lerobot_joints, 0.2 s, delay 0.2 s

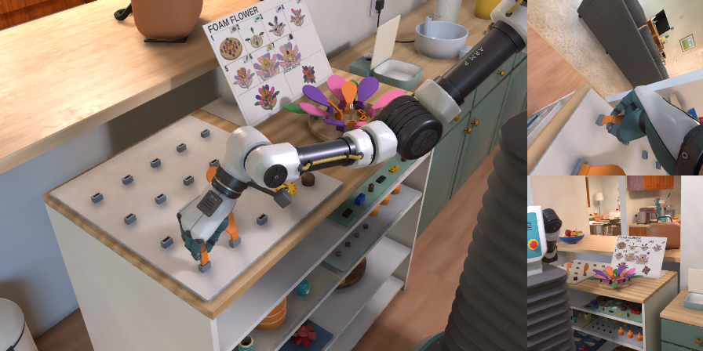R joints 41 13 57 12 -58 -29, 651 -369 57, 7 -26 -96, 96 27 0, 3, tips 15 33 124, 16 58 125, 7 45 63, -10 41 57, -22 41 51. Torso joints 397. Base. Camera 962 310 774, -45 -67 -59, -82 57 -2
{"j1.pos": 41.0, "j2.pos": 12.8, "j3.pos": 56.7, "j4.pos": 12.1, "j5.pos": -58.0, "j6.pos": -28.8, "grip.pos": 4, "thumb_x.pos": 15.4, "thumb_y.pos": 33.2, "thumb_z.pos": 123.9, "index_x.pos": 15.7, "index_y.pos": 58.4, "index_z.pos": 125.4, "middle_x.pos": 6.5, "middle_y.pos": 44.9, "middle_z.pos": 63.2, "ring_x.pos": -10.3, "ring_y.pos": 41.3, "ring_z.pos": 56.7, "little_x.pos": -21.7, "little_y.pos": 41.5, "little_z.pos": 51.3, "t1.pos": 397.1, "forward.pos": 0.0, "left.pos": 0.0, "turn_left.pos": 0.0}

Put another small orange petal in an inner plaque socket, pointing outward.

{"j1.pos": 41.5, "j2.pos": 13.2, "j3.pos": 60.9, "j4.pos": 12.0, "j5.pos": -62.6, "j6.pos": -28.1, "grip.pos": 0, "thumb_x.pos": 17.2, "thumb_y.pos": 51.1, "thumb_z.pos": 117.6, "index_x.pos": 18.8, "index_y.pos": 41.2, "index_z.pos": 118.6, "middle_x.pos": 6.5, "middle_y.pos": 44.9, "middle_z.pos": 63.0, "ring_x.pos": -10.2, "ring_y.pos": 43.2, "ring_z.pos": 55.7, "little_x.pos": -21.1, "little_y.pos": 40.8, "little_z.pos": 51.4, "t1.pos": 397.1, "forward.pos": 0.1, "left.pos": 0.1, "turn_left.pos": 0.0}
